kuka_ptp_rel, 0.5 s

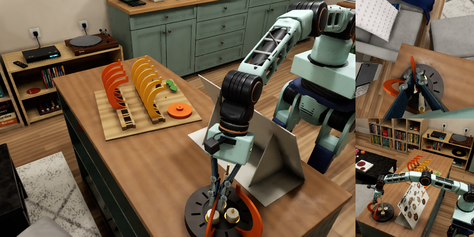R joints -12 71 11 36 -6 55 -15, 782 228 165, 28 17 -94, 51 -86 0, 5. Torso joints 458. Base. Camera 1101 536 716, -45 -68 -58, -83 55 0

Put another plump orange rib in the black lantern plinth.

PTP_REL {A1 0.12, A2 -0.15, A3 0.06, A4 0.23, A5 0.05, A6 -0.14, A7 -0.11}
GRIP(17.0)
